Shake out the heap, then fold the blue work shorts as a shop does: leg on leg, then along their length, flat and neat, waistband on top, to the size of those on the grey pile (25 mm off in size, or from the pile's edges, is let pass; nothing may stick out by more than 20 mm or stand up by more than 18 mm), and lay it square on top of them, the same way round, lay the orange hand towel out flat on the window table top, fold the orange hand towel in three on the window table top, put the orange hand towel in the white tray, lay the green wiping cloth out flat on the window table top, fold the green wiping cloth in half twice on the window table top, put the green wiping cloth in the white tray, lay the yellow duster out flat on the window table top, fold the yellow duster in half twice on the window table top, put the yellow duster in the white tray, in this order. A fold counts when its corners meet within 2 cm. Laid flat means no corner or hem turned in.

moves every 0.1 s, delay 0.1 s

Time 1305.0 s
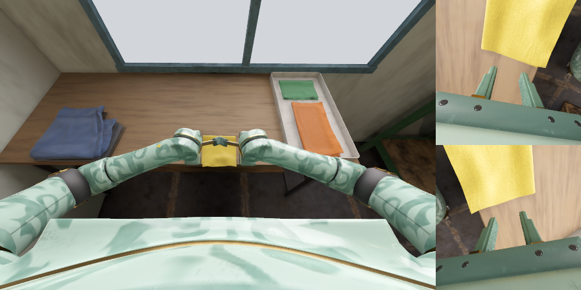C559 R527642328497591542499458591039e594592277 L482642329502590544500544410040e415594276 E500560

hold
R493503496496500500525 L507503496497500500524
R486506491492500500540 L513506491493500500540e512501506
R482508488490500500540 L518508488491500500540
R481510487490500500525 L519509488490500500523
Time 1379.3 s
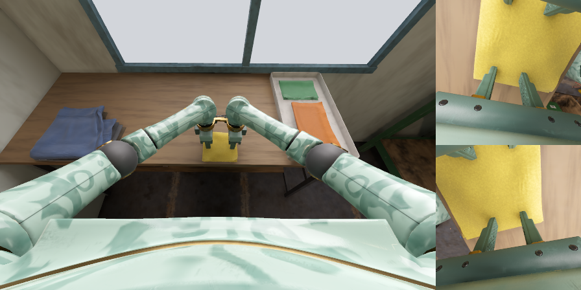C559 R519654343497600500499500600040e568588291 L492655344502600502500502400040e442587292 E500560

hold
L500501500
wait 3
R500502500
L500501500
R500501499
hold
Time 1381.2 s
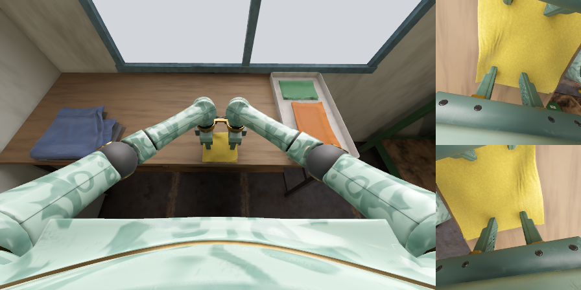C559 R519654342497600500499500600040e569589291 L492655343502600502500502400040e441588291 E500560

R500501490 L500501490
R500501490 L500501490
R500501490 L499502490
R500502489 L500502489
R500502489 L500501489
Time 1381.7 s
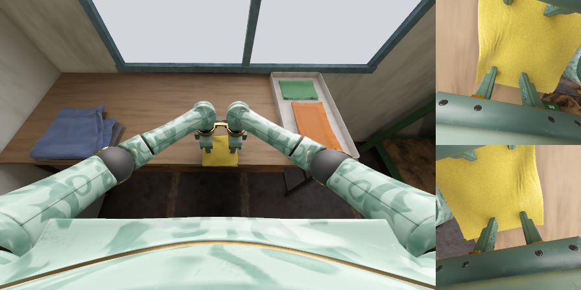C559 R519655337497600500499500600040e572591288 L492655338502600502501502400040e438590289 E500560

R501501490 L500501490
R501501490 L499502490
R500502491 L500502491
R500502492 L500501492
R500501494 L500501494
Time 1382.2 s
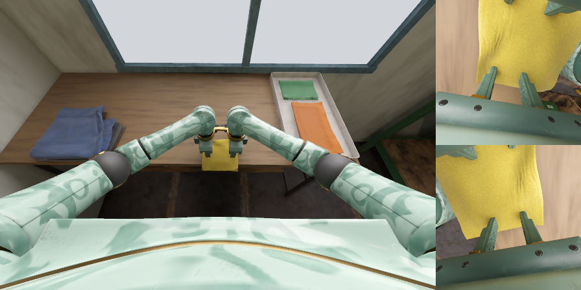C559 R519655333497600501499499600040e574592286 L492655333502600502501502400040e436592287 E500560

hold
hold
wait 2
R501498499 L500498500
R501495499 L500495500
R500491499 L500490499
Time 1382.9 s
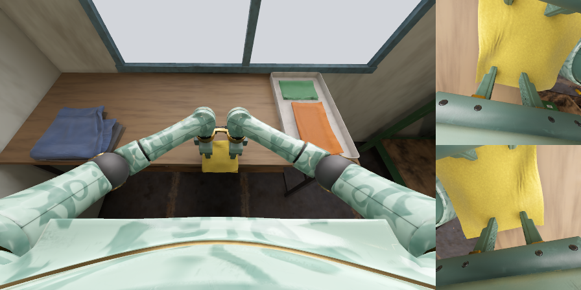C559 R519654331497600500499500600040e575592286 L492655332502600502500502400040e435592286 E500560

R500488498502500500504 L500486497502500500504
R501487494507500500500 L498486494507500500500
R502489489512500500507 L497488490512500500507
R502490487515500500500 L496489487515500501500
R502490487517500500505 L496489487516500500505
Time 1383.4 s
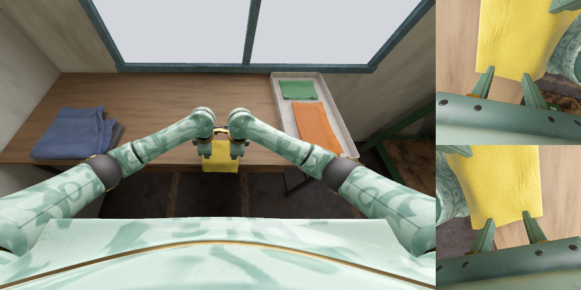C559 R519649329497599510499490599049e580593283 L491649330502599511500511401048e430593284 E500560

R503489488517500500500 L497489487517500500500
R502489487517500500500 L497490486517500500500
R501493485517500499500 L497493485517500500500
R501497484517500499503 L497497484517500501504
R500501484517500500500 L498501483517500501500
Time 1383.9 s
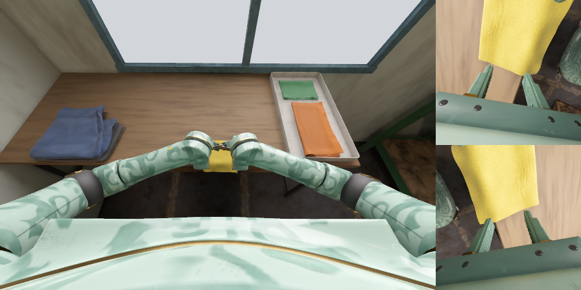C559 R521644322497591540499460591054e589597274 L489644323502591541501541409053e421597275 E500560

R499504484518500500500 L500504482517501500500
R499505482518500500500 L501505481518501500500
R500504481517500500503 L501504480518500500500
R501503481517500500500 L500503480517500500500
R501503482518500500500 L499503481517500500503
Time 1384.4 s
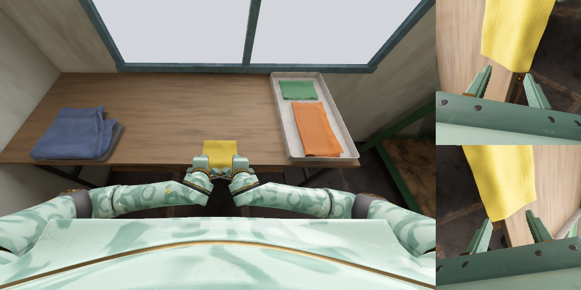C559 R521645313497574567499433574060e592601263 L489645313502573568500568427057e417601265 E500560

R500505484518500500500 L500506485518500500500
R500508488517500500500 L501510488518500500500
R500511494517500500500e493505494 L501512493518500500500e508505493
R499513498518500500500 L500513497517500500500
R499513499518500499500 L500515499517500500500
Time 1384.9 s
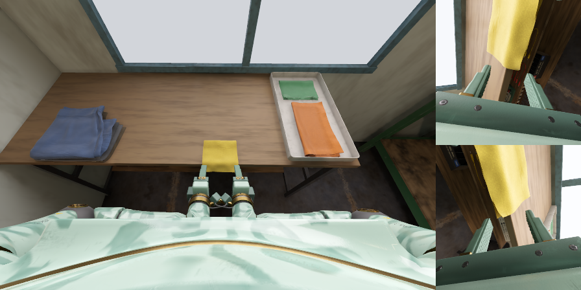C559 R521649306497549587500413549060e591604256 L489649306502548588500588452060e419605257 E500560

R500513498517500499500 L500515498517500500500
R501512497514500500500 L500512497514501500500
R501509498510499500500 L500508498510501500500
R500505499505499500500 L500504499505500500500
R500502499502500500500
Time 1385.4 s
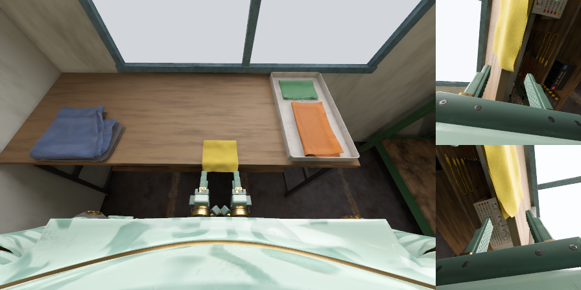C559 R521656305496523597499403523060e584607252 L489656305502522598500598478060e425608253 E500560

hold
L499500500500500500500
R500499501
R500500502500500500504 L500500501500500500503
R499501506501500500500 L500501505501500500500
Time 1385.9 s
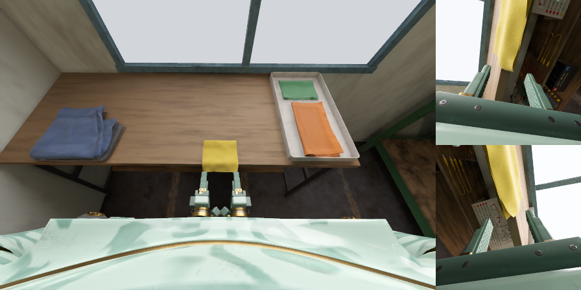C559 R521656305496521598499402521060e584607252 L489656305502520598500598480060e426608253 E500560

R498503510502500500504 L499503510502500500506
R498504513502500500500 L499504513503500500500
R499504514502500500500 L500503514
R500502514 L500501514501500500500
R500500513 L500500514e503497511
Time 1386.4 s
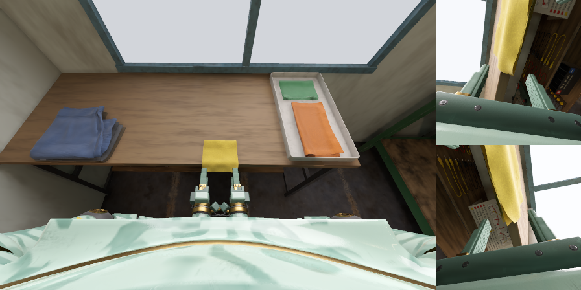C559 R520658310496518598499402518066e581608254 L489658310502517599500599483066e428608255 E500560

R500500513 L501499513
R500500513500500500497 L501499512
R499498510500500500507e499498510 L500498509500500500503
R499497506499500500504 L499497505500500500494
R500496502 L500496501
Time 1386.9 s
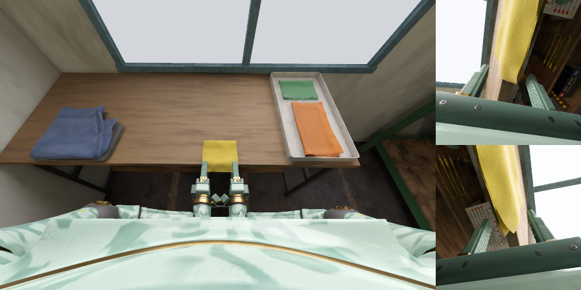C559 R520658317496517598500402517063e580607258 L489657317502516599500599484069e429606260 E500560

R502495498500500500497 L500495499500500500489
R501495496 L500496497
R500496495500500500494 L500496496500500500495
R500496496 L500496496
R500496497501500500491 L500496496500500500490
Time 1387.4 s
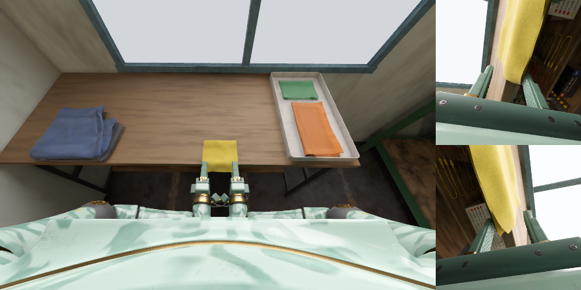C559 R520656316496518598500402518051e581606258 L489655316502517599500599483052e427606259 E500560

R500496498 L500496497
R499495498500500500488 L500496498500500500488
R500494499 L500495500
R500495500 L500496501
L500497501
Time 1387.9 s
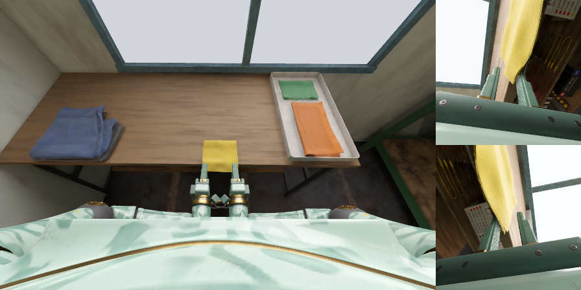C559 R520653315496518598500402518030e583606258 L489653315502517599500599483030e426606259 E500560

R500498500 L500499500
R500499500
hold
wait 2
L500500499
L500499497
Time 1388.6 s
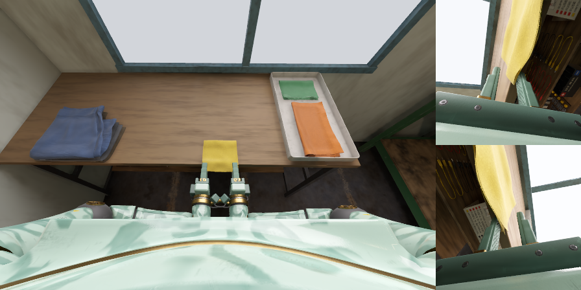C559 R520652315496518598500402518030e583606258 L489652315502517599500599483030e426606259 E500560

L499498496
L499498496
L500499496
L500499496
L500499497
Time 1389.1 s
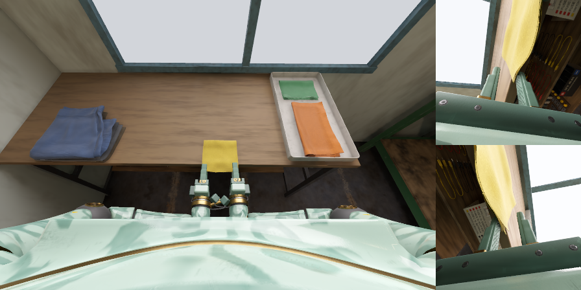C559 R520652315496518598500402518030e583606258 L489652314502517599500599483030e425606258 E500560

hold
hold
hold
R500500500500500500503 L500500501500500500503
R501500500500500500496 L499500502500500500496
R501500501 L499501504
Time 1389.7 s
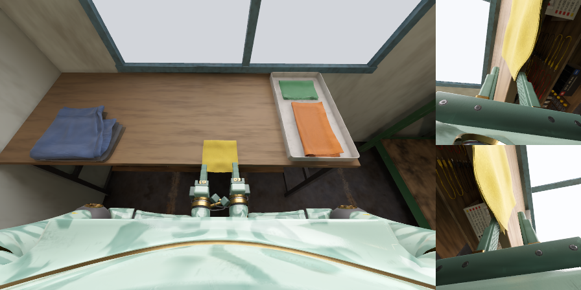C559 R520653315496518598500402518031e583606258 L489652313502517599500599483033e425606258 E500560

R501501501 L499501504500500500495
R501501501500500500497 L500500504
R500501500500500500496 L499500503
L499501503
R501500499 L499501503
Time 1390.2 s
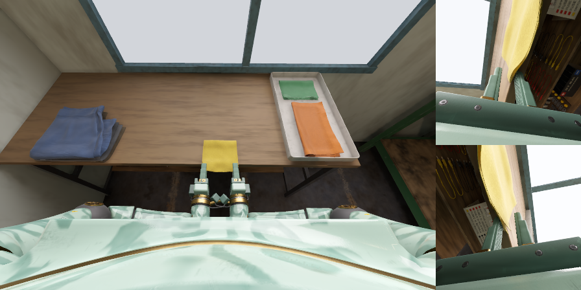C559 R520653316496518598500402518022e583606258 L488652315502517599500599483024e425606259 E500560

hold
L500500500500500500503
hold
L500500500500500500497
hold
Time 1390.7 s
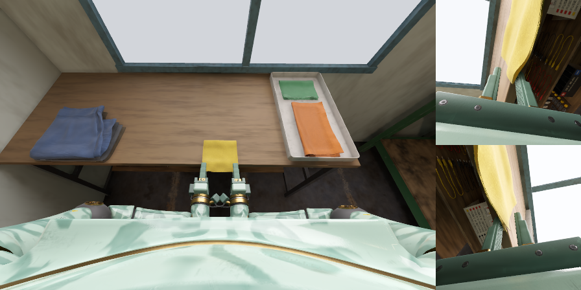C559 R521653316496518598500402518022e583606258 L488653316502517599500599483026e425606259 E500560

L500499500
hold
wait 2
R499500500500500500497 L500499498500500500505
R499500500500500500494 L500499497
R499501500 L501499495
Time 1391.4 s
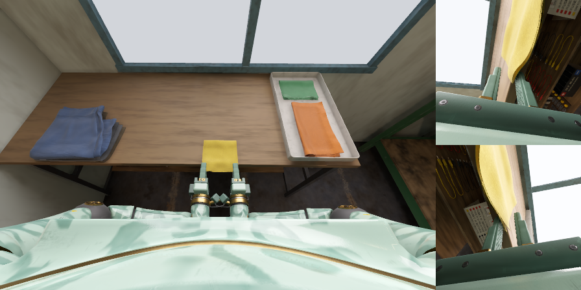C559 R520653316496518598500402518016e583606258 L488653316502517599500599483027e425606259 E500560

R500502500500500500497 L501499494
R500502499 L500499494
R500502499500500500497 L499500494500500500507
L499501495501500500500
R500502500500500500497 L500502496502500500508
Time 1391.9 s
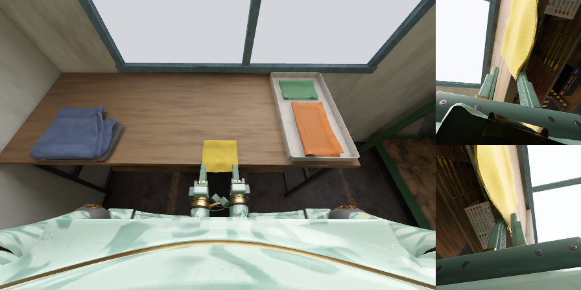C559 R520654316496518598499402518010e582606258 L488652313502517599500599483034e425606257 E500560

R500502500 L501503498e505500501
R500501499500500500497 L501503498502500500508
R500501499 L501504498502500500500
R500502499 L501505497502500500507
R500502499 L500505499502500500500
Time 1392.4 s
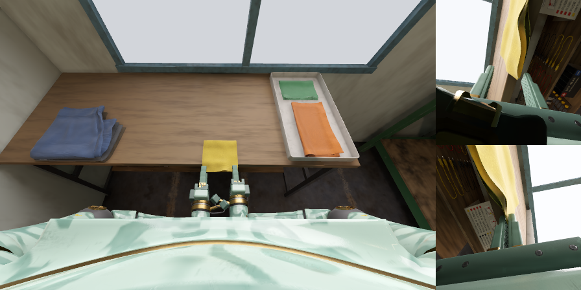C559 R520655316496517598500402517003e582606258 L489655312502513599500599487057e427607257 E500560

R500502499 L500505500502500500505
L500506502503500500500
L500506502503500500504
L500505502503500500500
L500504502502500500500
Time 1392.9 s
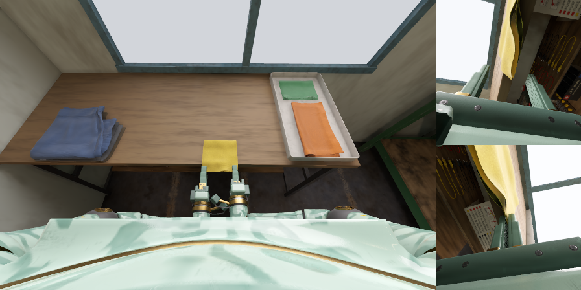C559 R520655316496517598500401517003e581606257 L489658312502508600500600492066e430608256 E500560

hold
L500501500
hold
hold
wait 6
R500501499 L500499503501500500503
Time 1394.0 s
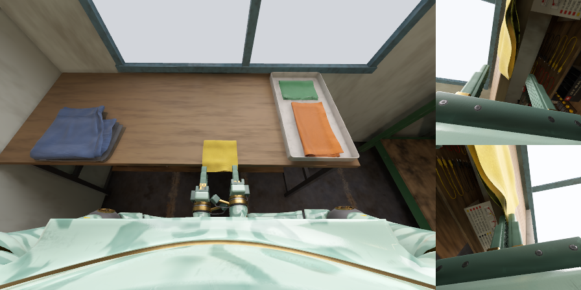C559 R520655316496517598500401517003e581606257 L489659312502507600500600493066e432608255 E500560

R501499498 L500498507501500500495
R501498498 L500498509
R501498499 L499498509500500500489
R500498500 L499496507
R499498499 L500495504500500500493
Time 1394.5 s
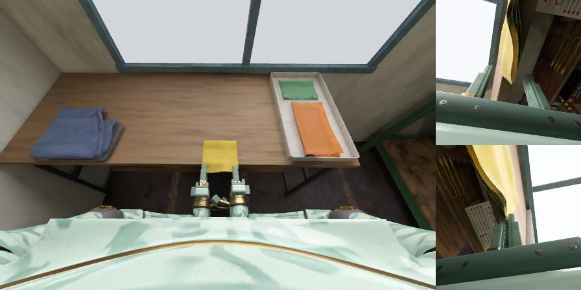C559 R521655315496518598499402518003e582606257 L488658316502506600500600494055e432608257 E500560

L500494501
L500494500500500500495
L499494498
L499495497500500500494
L499496497
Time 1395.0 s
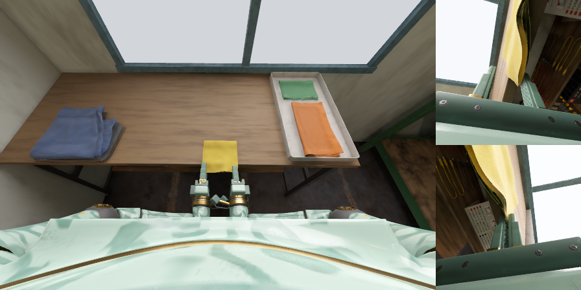C559 R520654315496518598500402518003e582606257 L488655316502506600500600494038e430607258 E500560

L500496498500500500488
L500496498
L500496499
hold
hold
